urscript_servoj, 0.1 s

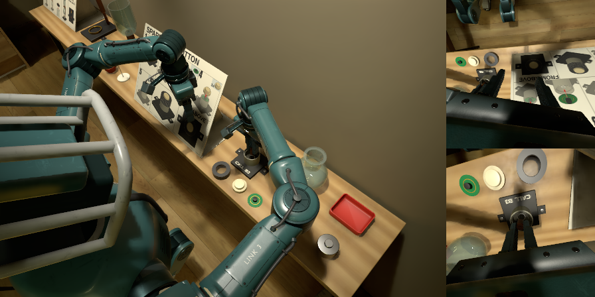R joints 91 -2 -89 64 -90 92 -118, 501 66 77, 0 0 -100, -6 100 0, 13. L joints 107 55 -82 113 108 -106 46, 390 230 209, 0 1 -100, 26 97 0, 64. Torso joints 255. Base. Camera 130 -321 817, 33 49 -81, 76 -64 -8
servoj([1.5902, -0.0310, -1.5480, 1.1171, -1.5664, 1.5999, -2.0548]) # right
rq_move(224) # right
servoj([1.8642, 0.9575, -1.4305, 1.9702, 1.8819, -1.8534, 0.8071]) # left
rq_move(106) # left
set_torso([0.255])
set_base([0.000, 0.000, 0.0000])

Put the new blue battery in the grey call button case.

servoj([1.6332, 0.0624, -1.5166, 1.2263, -1.5330, 1.6481, -2.0357]) # right
rq_move(238) # right
servoj([1.8417, 0.8172, -1.4500, 1.9718, 1.8715, -1.7875, 0.8862]) # left
rq_move(186) # left
set_torso([0.254])
